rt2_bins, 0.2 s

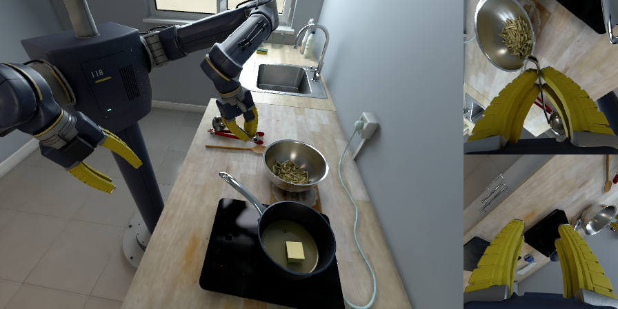R 421 -237 289, 22 35 -91, 21 90 39, 57. L 561 106 243, 27 22 -94, -41 -85 -32, 1. Camera 805 -385 675, -38 62 -69, 84 55 4

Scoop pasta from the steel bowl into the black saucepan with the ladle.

0 128 128 128 128 128 128 126 137 132 129 134 120 100 255
